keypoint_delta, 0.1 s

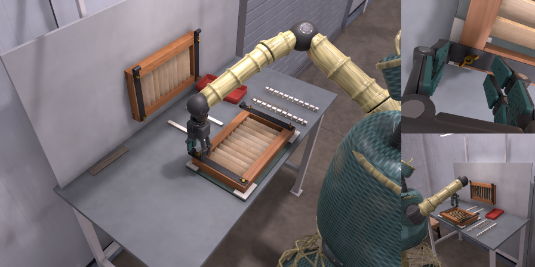R -11 1035 994, 0 100 0, 79 0 -61, 60. Base. Camera 1127, 0 69 72, 100 0 0

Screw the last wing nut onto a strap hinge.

R501499500485500467515500534 B500500500
